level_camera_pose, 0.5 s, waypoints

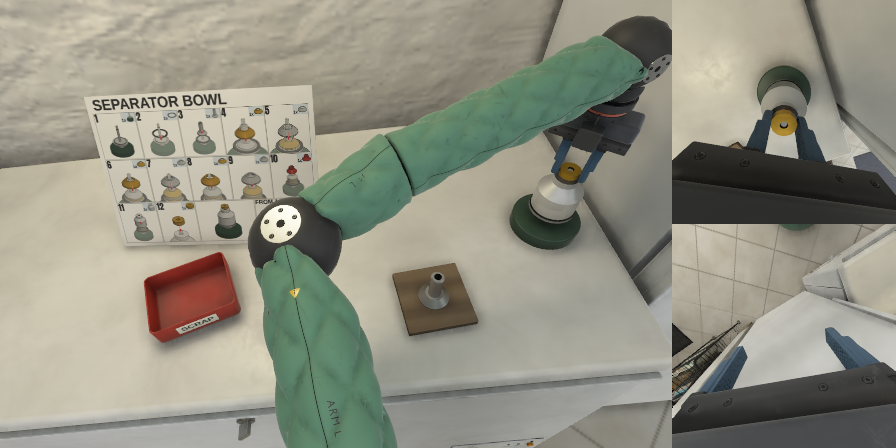R 689 424 251, 0 100 0, -97 0 24, 110. L 361 511 497, 0 100 0, 81 0 -58, 32. Camera 662, -6 78 62, 100 8 0
R672606313500600500403500524110 L590628374500600500581500442032

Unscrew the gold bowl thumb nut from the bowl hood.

L590628374500600499599500483022
